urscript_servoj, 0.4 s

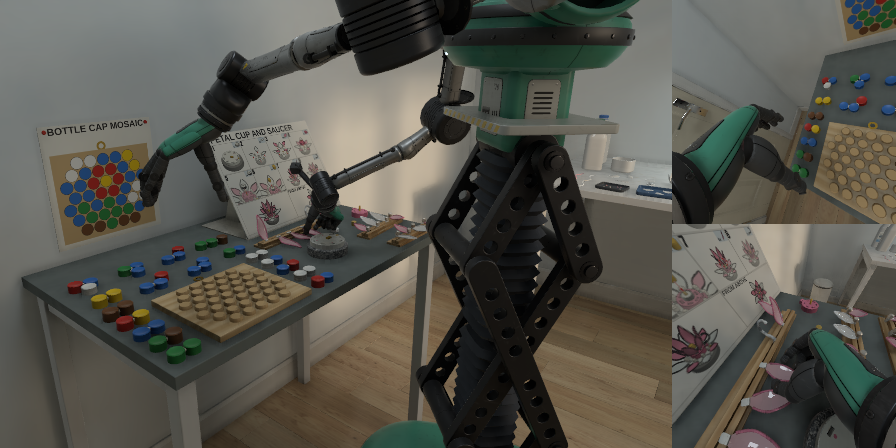R joints -8 18 -11 78 -30 -83 161, 311 -442 20, 40 -36 -84, -65 -76 1, 17, tips 15 25 124, 15 69 125, 7 44 74, -10 40 66, -22 39 59. L joints 70 22 -91 83 36 -66 74, 550 15 246, 0 0 -100, -100 0 0, 96, tips 15 12 123, 21 -106 124, 4 -106 125, -13 -107 122, -28 -104 102. Torso joints 434. Base. Camera 392 851 476, -11 -94 -32, -99 11 1
servoj([-0.1358, 0.3198, -0.1837, 1.3553, -0.5153, -1.4529, 2.8085]) # right
rq_move(210) # right
set_thumb([0.015, 0.025, 0.124]) # right
set_index([0.015, 0.069, 0.125]) # right
set_middle([0.007, 0.044, 0.074]) # right
set_ring([-0.010, 0.040, 0.066]) # right
set_little([-0.022, 0.039, 0.059]) # right
servoj([1.2132, 0.3821, -1.5818, 1.4494, 0.6243, -1.1457, 1.2939]) # left
rq_move(0) # left
set_thumb([0.015, 0.012, 0.123]) # left
set_index([0.021, -0.106, 0.124]) # left
set_middle([0.004, -0.106, 0.125]) # left
set_ring([-0.013, -0.107, 0.122]) # left
set_little([-0.028, -0.104, 0.102]) # left
set_torso([0.434])
set_base([0.000, 0.000, 0.0000])

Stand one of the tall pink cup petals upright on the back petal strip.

servoj([-0.1289, 0.3161, -0.1858, 1.3360, -0.5188, -1.4424, 2.8152]) # right
rq_move(209) # right
set_thumb([0.015, 0.024, 0.124]) # right
set_index([0.015, 0.070, 0.125]) # right
set_little([-0.021, 0.039, 0.060]) # right
set_base([0.000, 0.000, 0.0002])
